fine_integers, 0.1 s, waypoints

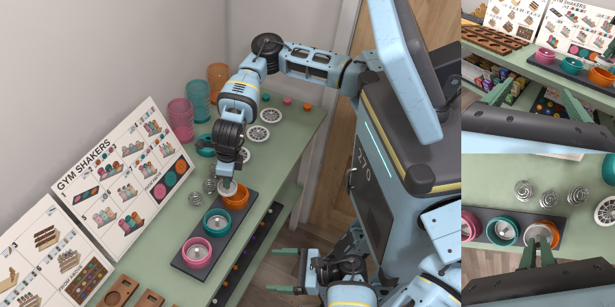R 428 -185 115, 1 0 -100, -26 -97 -1, 11. L 328 89 60, 90 -29 -31, -31 -95 0, 96. Base. Camera 500 602 1106, -7 -67 -74, -99 11 0
42844,-18487,11534,-31095,4112,-118,1055,32839,8901,5954,23742,-3724,17209,9600,0,0,0

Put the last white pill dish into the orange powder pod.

40094,-19075,10323,-31195,4052,-111,0,32864,8907,5962,23718,-3723,17127,9600,0,-7,-6
